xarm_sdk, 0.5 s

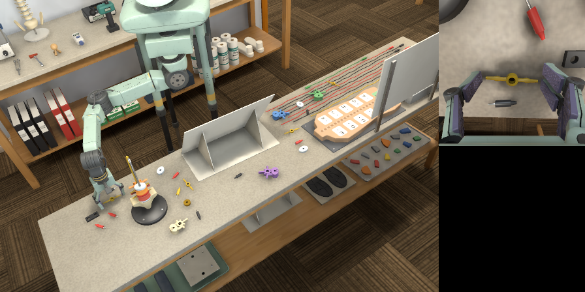R 715 -301 777, 1 0 -100, 52 -86 0, 91. Base. Camera 1714 262 2039, -70 -5 -71, 4 99 -11
arm.set_servo_cartesian([715.1, -301.2, 777.2, 179.9, -0.5, 31.2])
arm.set_gripper_position(644)
base.move(0.0, 0.0, 0.0)

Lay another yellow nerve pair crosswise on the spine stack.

arm.set_servo_cartesian([714.8, -301.9, 774.3, 179.9, -0.5, 30.7])
arm.set_gripper_position(559)
